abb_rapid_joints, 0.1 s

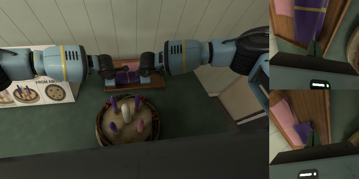R joints 119 22 -115 92 -112 61 -9, 588 -96 45, 38 0 -92, -92 1 -38, 2. L joints 119 19 -114 91 69 -61 -9, 588 79 46, 38 0 -92, -92 0 -38, 3. Torso joints 417. Base. Head -6 54. Camera 181 -7 514, 58 -6 -81, -10 -99 0
T_ROB_R: MoveAbsJ [119.3,21.7,-114.6,92.3,-111.6,60.7,-9.3], vmax, fine, tool0;
T_ROB_R: g_MoveTo 2.2;
T_ROB_L: MoveAbsJ [119.1,19.4,-114.3,90.9,69.0,-60.9,-9.3], vmax, fine, tool0;
T_ROB_L: g_MoveTo 2.6;
Set_torso [416.8];
Set_base [0.0,0.0,0.0];
Set_head [-5.8,54.3];

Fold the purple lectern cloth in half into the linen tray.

T_ROB_R: MoveAbsJ [118.8,22.0,-115.0,94.0,-112.7,61.0,-7.6], vmax, fine, tool0;
T_ROB_R: g_MoveTo 0.0;
T_ROB_L: MoveAbsJ [118.5,19.7,-114.6,92.6,67.7,-61.0,-7.6], vmax, fine, tool0;
T_ROB_L: g_MoveTo 0.5;
Set_base [0.0,0.2,0.0];
